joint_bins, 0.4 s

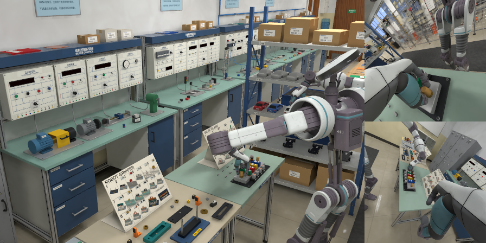R joints 108 74 -97 97 125 -72 -62, 597 -401 384, 0 0 -100, 17 99 0, 22, tips 24 29 133, 25 88 135, 9 54 92. L joints 69 66 -90 110 107 -58 -80, 445 252 66, -1 1 -100, 36 93 1, 8, tips 10 -37 153, 35 -75 155, 9 -56 87. Torso joints 559. Base. Camera -1105 1653 1169, 81 -49 -34, -52 -86 0

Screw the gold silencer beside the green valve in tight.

128 128 128 128 128 128 128 47 128 128 128 128 128 128 128 128 128 128 128 128 128 128 128 128 0 134 117 126 125 139 126 128 128 128 128 128 128 128
